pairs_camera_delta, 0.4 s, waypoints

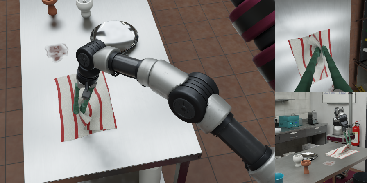R -201 61 1312, -26 66 71, -93 2 -36, 3. Camera 2044, 0 -63 -78

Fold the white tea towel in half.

position x=-18 y=+32 z=+32 rotation rx=-0.6 ry=-2.4 rz=+2.9 grip=+3
